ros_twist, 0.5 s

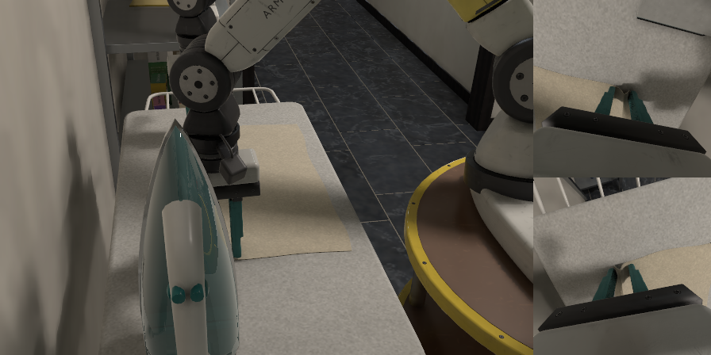R 552 -458 893, -2 0 -100, -100 0 2, 29. L 553 -77 893, -3 0 -100, 100 0 -3, 32. Camera 595 588 1411, -14 -84 -52, -99 15 1

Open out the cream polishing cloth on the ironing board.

right_twist: {linear: {x: -0.003, y: 0.000, z: 0.000}, angular: {x: 0.00, y: 0.03, z: 0.00}}
right_gripper: {position: 0.013}
left_twist: {linear: {x: -0.004, y: 0.001, z: 0.000}, angular: {x: 0.00, y: 0.02, z: 0.00}}
left_gripper: {position: 0.012}
